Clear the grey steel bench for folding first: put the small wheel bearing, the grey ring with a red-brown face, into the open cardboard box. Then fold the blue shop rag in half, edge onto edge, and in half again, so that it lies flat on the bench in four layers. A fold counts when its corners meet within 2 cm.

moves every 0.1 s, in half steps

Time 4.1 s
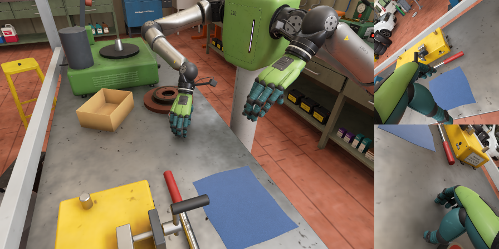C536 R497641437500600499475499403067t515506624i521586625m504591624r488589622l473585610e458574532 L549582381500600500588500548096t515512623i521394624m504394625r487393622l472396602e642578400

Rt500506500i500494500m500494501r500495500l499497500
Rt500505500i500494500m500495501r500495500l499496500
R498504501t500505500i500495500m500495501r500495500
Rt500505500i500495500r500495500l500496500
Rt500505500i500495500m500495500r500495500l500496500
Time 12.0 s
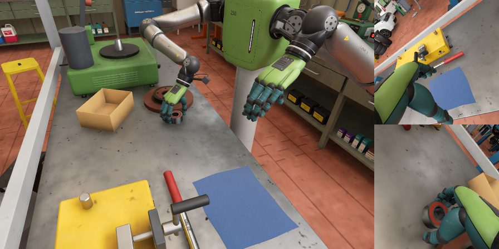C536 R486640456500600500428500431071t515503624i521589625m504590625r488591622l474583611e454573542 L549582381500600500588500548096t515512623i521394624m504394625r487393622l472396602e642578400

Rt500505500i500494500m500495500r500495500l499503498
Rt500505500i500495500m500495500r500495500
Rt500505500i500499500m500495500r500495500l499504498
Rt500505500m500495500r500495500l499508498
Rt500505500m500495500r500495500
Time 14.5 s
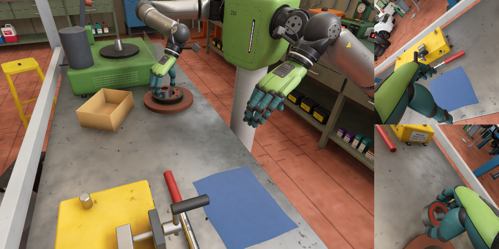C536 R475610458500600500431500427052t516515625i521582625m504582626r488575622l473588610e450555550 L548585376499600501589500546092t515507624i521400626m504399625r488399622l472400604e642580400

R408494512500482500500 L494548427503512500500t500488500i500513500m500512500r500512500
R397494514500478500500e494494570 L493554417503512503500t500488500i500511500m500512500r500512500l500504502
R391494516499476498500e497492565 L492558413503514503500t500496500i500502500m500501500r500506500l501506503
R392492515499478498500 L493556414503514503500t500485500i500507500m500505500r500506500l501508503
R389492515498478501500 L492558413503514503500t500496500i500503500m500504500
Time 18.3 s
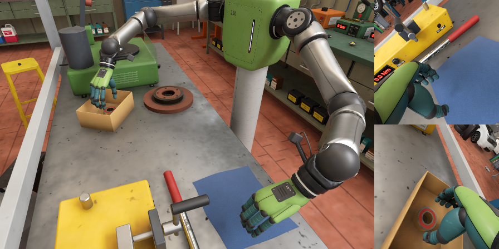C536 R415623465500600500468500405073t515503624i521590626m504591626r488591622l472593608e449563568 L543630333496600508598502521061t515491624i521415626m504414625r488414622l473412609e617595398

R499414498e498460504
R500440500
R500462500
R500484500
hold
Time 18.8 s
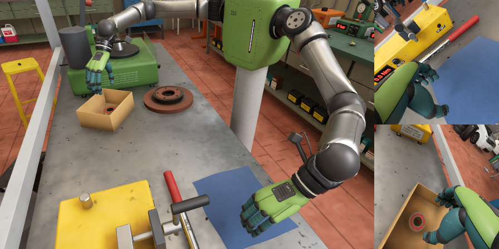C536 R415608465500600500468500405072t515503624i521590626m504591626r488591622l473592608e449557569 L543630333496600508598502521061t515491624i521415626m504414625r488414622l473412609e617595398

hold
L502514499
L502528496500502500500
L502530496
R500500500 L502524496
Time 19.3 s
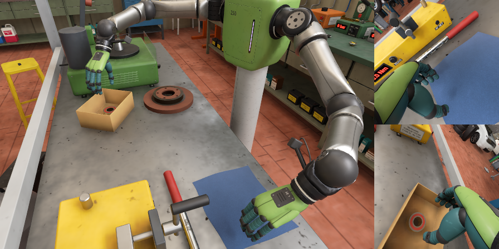C536 R415608465500600500468500405072t515503624i521590626m504591626r488591622l473592608e449557569 L543635332496600508598502521061t515491624i521415626m504414625r488414622l473412609e616597399

L502520499
L500522500
L500522500
L500518500
L500510500
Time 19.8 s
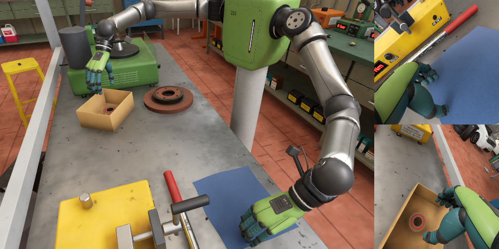C536 R415608465500600500468500405072t515503624i521590626m504591626r488591622l473592608e449557569 L543640332496600508598502521061t515491624i521415626m504414625r488414622l473412609e615598399

L500504500
hold
hold
L500504500
L500508500
L500508500
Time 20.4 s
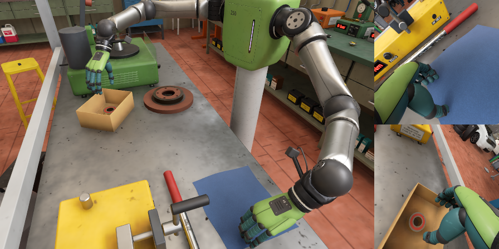C536 R415608465500600500468500405072t515503624i521590626m504591626r488591622l473592608e449557569 L543641332496600508598502521062t515492624i521415626m504415625r488414622l473412609e615599400

hold
hold
R519500489499504498500t500505500i500496500m500495500r500496500l500495501 L499508508
R540500477499508498500 L496508517
R564502464500514500500i500496500r500496500l500497501 L492508525
R582502455499518498500t500506500i500497500r500498500e499484474 L490508529
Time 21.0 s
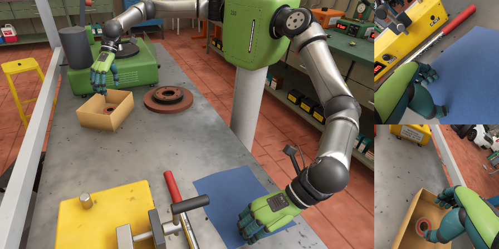C536 R423608461501600500462500407064t516508624i521586625m504586626r488587622l473588609e449556567 L542641335496600508598502521062t514492624i521415626m504415625r488414622l473412609e617599400

R594502447499520498500t499501500i500499500 L489508530
R595502449499522498500 L490508529
R597502447499522498500 L489508530
R598502446499522498500 L490508532
R598502446499522498500t500499500e510494429 L490508532m500500501
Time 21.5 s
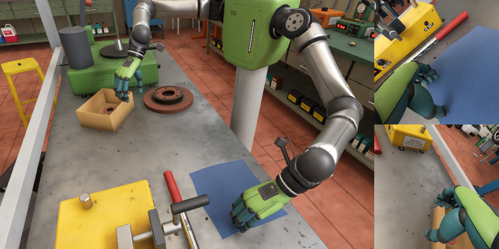C536 R447608449501600498447499415062t515509625i521585625m504586626r488586622l473588609e450554554 L539641342496600508598502521062t514492624i521415626m504415625r488414622l473412609e621602403

R597502447497522497500e515492422 L490508532t502500500
R596502446497522497500 L490508532
R598502446499522498500 L489508530
R597502447499522498500 L489508530m500499501
R598502446499522498500e541500406 L490508532
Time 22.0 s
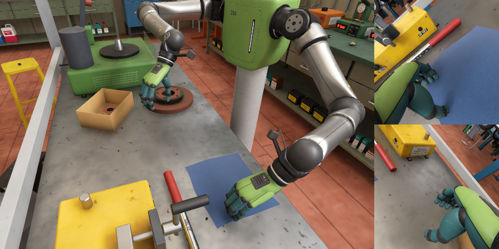C536 R476609433503600495429499430062t515508625i521585625m504586626r488586622l473588609e456554531 L536641350496600508598502521062t515492624i521415626m504416625r488414622l473412609e624603405

R596502446499520498500e549498406 L491508533m500498501
R596502446497520500500e558502407 L490508535t501499501
R597502447497522500500e565512409 L489508533
R594506447499522498500e570534415 L490508532m500498500
R588522449499520498500e573544423 L489508533t501499500
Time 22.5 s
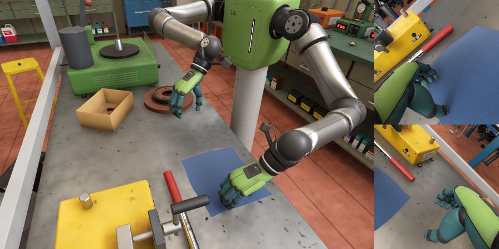C536 R502610418503600493416499446062t515508625i521585625m504586626r488586622l473588609e472558506 L533641358496600508598502521062t515492625i521415626m504415626r488414622l473412609e626604406

R574542454499518498500e572544437 L489508533t501501500m501500500r500501500l500501500
R552562462e559562458 L489508533t500496500i500503500m500502500r500506500l500506500
R529572473e540566479 L490508532t500493500i500505500m500503500
R514566483e528560492 L490508529
R505546491498500501500e518550500 L494508521m500503500r500503500l500503500
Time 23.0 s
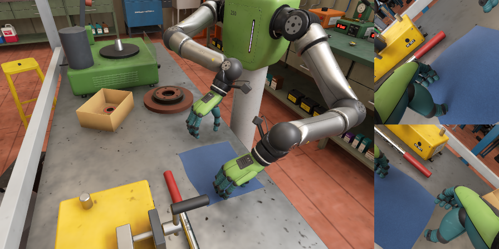C536 R515625409503600492412499453062t515508625i521585625m504586626r488586622l473588609e487573496 L530641366497600508598502521055t514488625i521419626m504417625r488420622l473418609e628606408

R502526496 Li500502500m500504500r500504500l500504500
Li500502500r500505500l500504500
L500508503m500503500r500504500l500504500
R500500500 Lt501499500r500503500
R500504497 Li500501500m500502500r500502500l500502500
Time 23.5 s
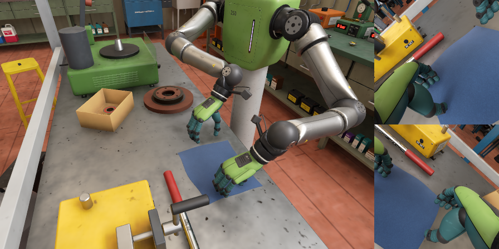C536 R515628409503600492412499453062t515508625i521585625m504586626r488586622l473588609e488577496 L530641367497600508598502521050t514486625i521421626m504421625r488425622l472424609e628606408

R502518493 Lm500502500r500502500l500502500
R504534489e517530499
R504538489e521540500 Li500501500m500502500
R504534492e517532501 Lr500501500l500501500
R502528496
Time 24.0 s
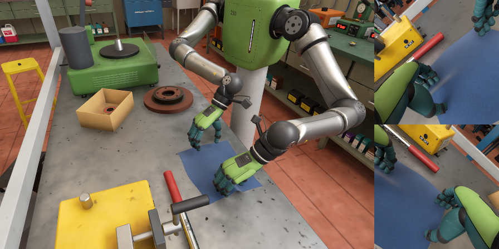C536 R516636407503600492412499453062t515508625i521585625m504586626r488586622l473588609e492583496 L530641367497600508598502521048t513486625i521422626m504423625r488427622l472426609e628606408

R500524497 Li500501500r500501500
R499522498
R500522500e507520505 Lr500501500
R500514500 Lm500501500l500501500
hold
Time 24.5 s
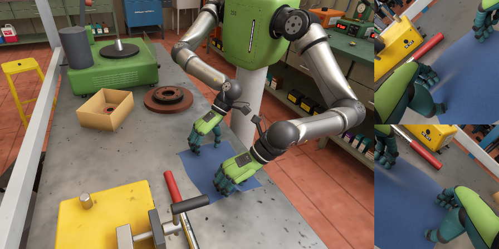C536 R516641406502600491412498453062t515508625i521585625m504586625r488586622l473588609e493587497 L530641368497600508598502521048t513486625i521423626m504423625r488429622l472426609e628606408

Rm500499500 Lt502498500i500501500
hold
Rt500502500i500498500m500497500r500497500l500499500 Lt502496500i500502500m500501500r500501500
Rt500505500i500495500m500495501r500495500l500497500 Lt502492499i500504499m500503500l500501500
R501506502l500497500 L501506502t501490499i500505499
Ri500495500m500495501r500495500l500497500 Lt501490499m500504500r500501500l500502500
R500506500t500504500i500495500m500495500r500495500l500497500 Lt500493499i500504500m500504500r500502500l500502500
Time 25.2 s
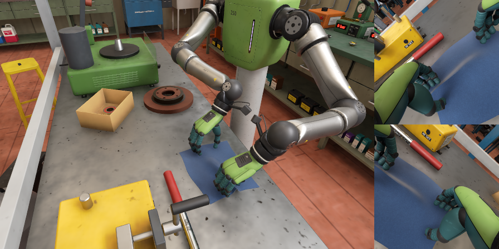C536 R516640406502600491412498453055t515512624i521580625m504582625r488581622l473585610e493587497 L530641368496600508598502521034t515477624i521428625m504427625r488430622l472428609e628606408

Rt500504500i500495500m500495500r500495500l500497500 Lt500495499i500503500m500504500r500503500l500503500
Rt500504500i500495500m500495500r500495500l500497500 Lt500496500i500504500m500503500r500504500l500503500
Rt500504500i500495500m500496500r500495500l500497500 L500504500t500497500m500503500l500503500
Rt500504500i500495500m500496501r500495500l500497500 Lt500497500i500503500m500503500r500503500l500503500
Rt500505500i500495500m500496501r500495500l500497500 Lt500497499i500503499m500503500r500503500l500503500
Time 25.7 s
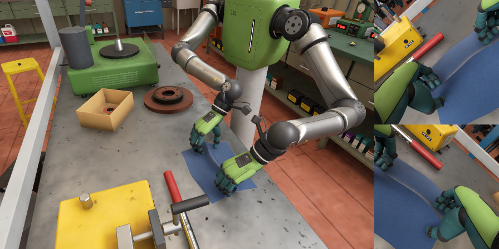C536 R516641406503600492412498453043t515516624i521572626m504575625r488573622l473579610e493587497 L530641368496600508598502521023t515471623i521434625m504433624r488435622l472433609e628606408

Ri500494500m500496501r500495500l500497500 Lt500497499m500503500l500503500
Rt500505500i500494500m500495500r500495500 Lt500497500i500502500r500502500
Rt500505500i500494500m500495500r500495500l500497500
Rt500505500i500494500m500496500r500494500 Li500501500r500501500l501501500
Rt500505500i500494500m500496501r500494500l500497500 Lt501496499i500503499m500502500r500502500l500502500
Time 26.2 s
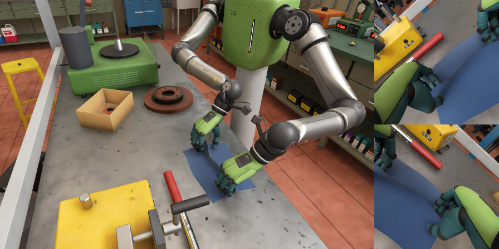C536 R516641406503600492412498453029t515522625i521563626m504568625r488564622l473575610e493587497 L530641368496600508598502521017t515468623i521436624m504435624r488438622l472436609e628606408

Rt500506500i500494500m500496501r500494500l500497500 L500502500t501495499i500504500r500503500l500503500
R498504501t500506500i500494500m500496501r500494500l500497500 Li500503500m500503500
Rt500506500i500494500m500496501r500494500l500497500 Lt500497499i500502500
Rt500506500i500494500m500495500r500494500l500496500 Lt500497500i500502500m500502501r500502500l500502500
Rt500506500i500494500m500495500r500494500l500496500 Lt500498500i500502500m500502501
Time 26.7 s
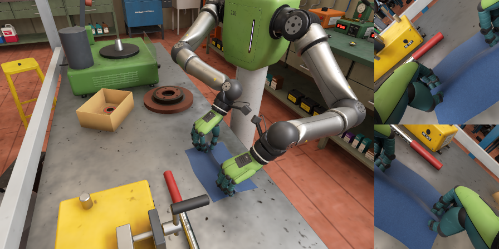C536 R516640406503600492412498453013t515530625i521554626m504560625r488555622l473570610e493587497 L530641368496600508598502521007t516462622i521441624m504439624r488441622l472439609e628606408

Rt500506500i500493499m500495500r500494500l500496500 Lt499507503i500497502m500498502l500502500
Rt500506499i500493498m500496500r500494500l500495500 Lt499503502i500501501m500502501r500505500l501506500
Rt500506499m500496500r500494499l500494500 Lt499501502i500502501m500503501
Rt500507499m500495500l500494500 Lt500498501i500505500r500505500l500506500
Rt500502500l500494500 Lt500497501i500505500m500504501r500505500l500506500
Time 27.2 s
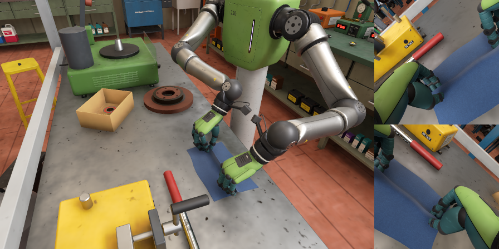C536 R516640406503600491412498453005t515533625i521550625m504556625r488547621l472563610e493587497 L530641368496600508598502521007t515464624i521442626m504442625r488446622l473445609e628606408

Rm500495500l500494499 Lt500495500i500506500m500504500r500505500l500506500
Rt500506498i500498499m500499499l500491499 Lt500494500i500506500m500505500r500505500
Rt500511497i500496498m500499499l500490500 Lt500493499i500506499m500505500r500504500
Rt501515496i499493498m500498499 Lt500494499i500508498m500505500
Rt501515496 Lt500498499i500504499m500505500
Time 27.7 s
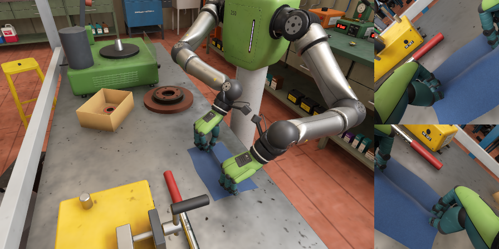C536 R516641406503600492412499453002t516535625i521550626m504553625r488547621l472550610e493587497 L530641368496600508598502521000t515462626i521446627m504448626r488453622l472451609e628606408

Rm500498499 Lm500506500
Lt500490497i499506498m500501499
Ri499492497m500498499 Lt500485496i499508497m500501498
Lt501482495i499509497m500501498
hold
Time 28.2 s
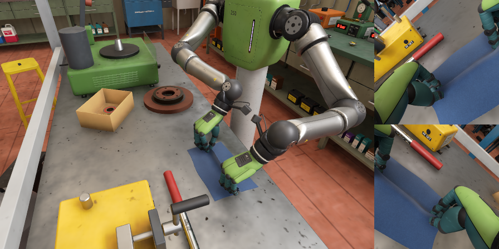C536 R516640406503600491412499453001t515536625i521550626m504552624r488547621l472549610e493587497 L530641368496600508598502521000t515462625i521447626m504449625r488453622l472451609e628606408

hold
R498502501t501513496 L500504500
R498500501m500499500 L500502500
Rt501512496 L500500500t501485495
R500496500 L502496499
R501488502 L503488500t501486496
R503476503 L504478502
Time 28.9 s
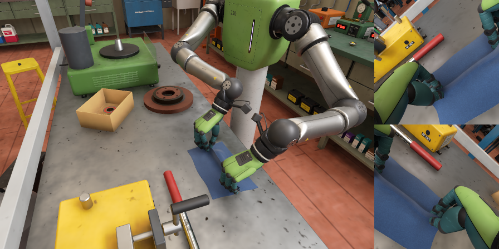C536 R516639406503600492412499453001t515536625i521551626m504552625r488547621l472549610e493586497 L530639368497600508598502521000t515462626i521447626m504449626r488453622l472451609e628605408

R504460507 L505460503
R505446509 L507444505
R508440509i500492497 L508438506
R508440509 L509438505
R505448509e489470496 L508446504
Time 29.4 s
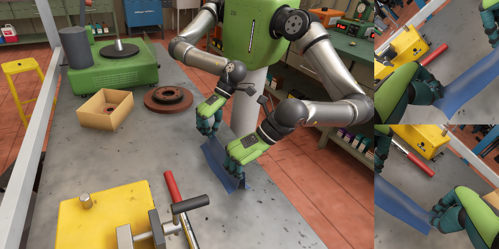C536 R518624409503600491412499453000t516536625i522551626m504552625r488547621l472549610e490581496 L532625370497600508598502521000t515461626i521447626m504449626r488453622l472451609e631600405

R504462507t500511497e489466496 L504462502
R501480504e493476498 L503478500
R501494502
hold
hold
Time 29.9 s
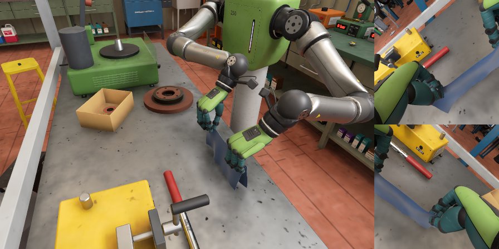C536 R518620409503600492412499453000t516537625i522551626m504553625r488547621l472549610e489577496 L533621370497600508598502520000t516461626i521447626m504449626r488453622l472451609e631598404

hold
hold
hold
hold
hold
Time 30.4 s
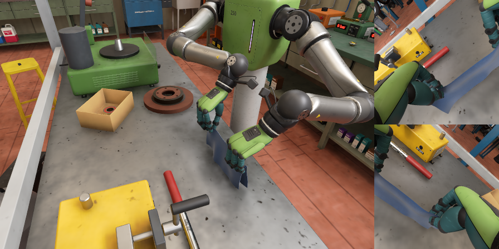C536 R518620409503600492412499453000t516537625i522551626m504553625r488547621l472549610e489577496 L533621370497600508598502520000t516461626i521447626m504449626r488453622l472451609e631598404

hold
hold
hold
hold
hold
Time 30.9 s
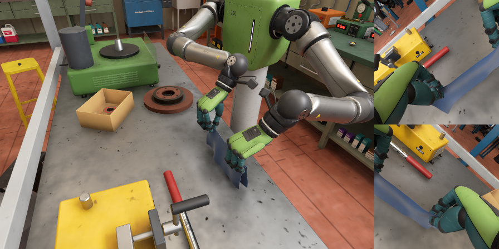C536 R518620409503600492412499453000t516537625i522551626m504553625r488547621l472549610e489577496 L533621370497600508598502520000t516461626i521447626m504449626r488453622l472451609e631598404

hold
hold
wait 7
Re497490500
Re492464496
Re489442493
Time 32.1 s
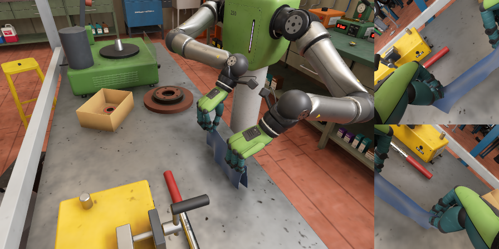C536 R518620409503600492412498453000t516537625i522551626m504553625r488547621l472549610e488573495 L533621370497600508598502520000t516461626i521447626m504449626r488453622l472451609e631598404

Re494434492
Re498432491
Re504428492
Re506434492
hold
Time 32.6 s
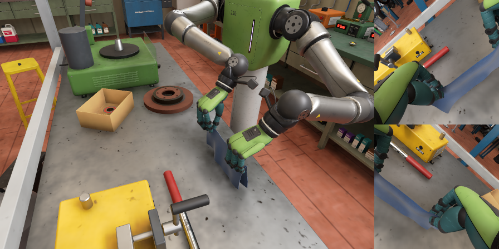C536 R518620409503600491412498453000t516537625i522551626m504553625r488547621l472549610e488556493 L533621370497600508598502520000t515461626i521447626m504449626r488453622l472451609e631598404

R497500500
hold
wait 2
R498502501
R494502500500490503500 L499502498498506501500
R491504495497480505500e482516513 L496502498497516505500
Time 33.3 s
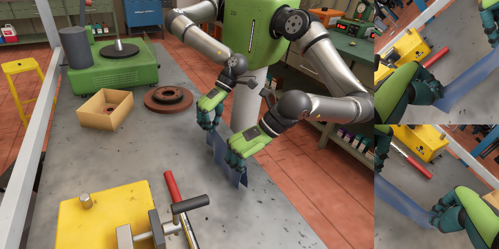C536 R518620409502600492413498450000t516537625i522551626m504553625r488547621l472549610e488554493 L533621370496600508598502519000t516461626i521447626m504449626r488453622l472451609e631598404

R486504493496472508500e474530519 L493502498496522508500
R486504493496466508500e471532522 L493504498498526510500
R487504490495464509500e471532524 L493504501498528510500
R487504488494464508500e472534526 L491504502498528510500
R488504486494466508500e474534525 L491502502499528511500
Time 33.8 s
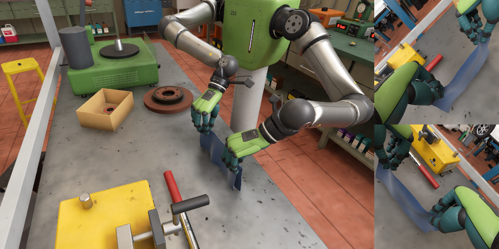C536 R515621407498599488430490430000t516537625i522551626m504553625r488547621l472549610e481562499 L531621370490599507599510498000t515461626i521447626m504449626r488453622l472451609e628600404

R488504486492464509500e475534526 L493502504499530511500
R490504485491464508500e476536528 L492502506499530511500
R489502483491464505500e479538528 L491502508501530510500
R491502484491466505500e482538525 L491502508501528510500
R493502482490466506500e487534524 L492502509502528512500
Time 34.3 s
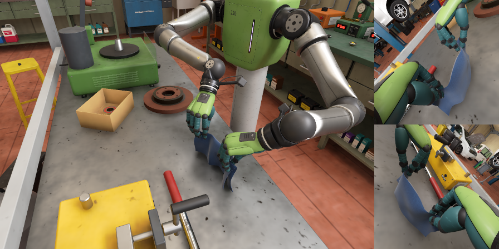C536 R511621402496598480460480411000t516537625i522551626m504553625r488547621l472549610e475572506 L528622372482598510593521469000t516461626i521447626m504449625r488453622l472451609e623602404

R495500481490466506500e487522522 L493502511503530510500
R496500480490464503500e490520519 L491500511503530510500
R497502481490464503500e491524518 L491500511503528510500
R500502482490466503500 L492500512505528509500
R499502480488466502500 L490500513504528507500
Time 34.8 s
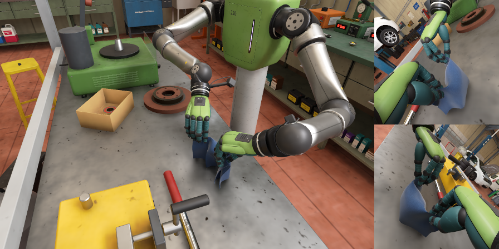C536 R511621396499595470492470405000t516537625i522551626m504553625r488547621l472549610e473577510 L526622375476595519578531446000t516461626i521447626m504449625r488453622l472451609e615604403

R500502479490466501500 L492502515505530509500
R502500480490466501500e499490498 L493502516506530508500
R503500485490466501500e499494498 L491502518506528508500
R494506502489472499500e488492510 L483500527505522506500
R482510523492480499500e477486522 L478502539501516502500
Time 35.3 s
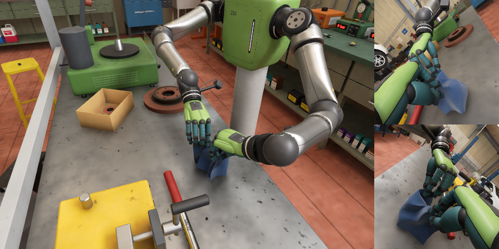C536 R511622392509592462521461410000t516537625i522551626m504553625r488547621l472549610e471574511 L523622381475592530560539430000t516461626i521447626m504450625r488453622l472451609e606604402

R480518538496484498500 L473502546500512500500
R478522542497488500500 L472504544500508500500
R478530542499490498500 L472506544500508500500
R481536540499492498500e481514534 L472508542499506498500
R482538538499492498500e486534536 L471510537499506498500
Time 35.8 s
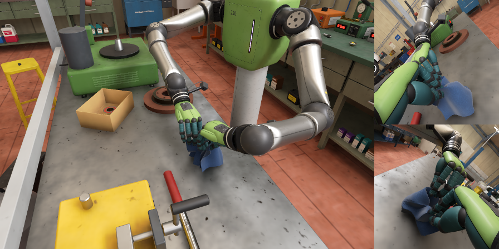C536 R505628403514591461531458414000t516537625i522551626m504553625r488547621l472549610e465573519 L516623393478592531553538424000t516461626i521447626m504450625r488453622l472451609e601608404

R484538537499492498500 L470508536497506500500
R485534531499492498500 L470508530497506500500
R488532529500492500500 L469508526
R488528526500492500500 L471508522500504500500
R488522520500494500500 L477508519499504498500
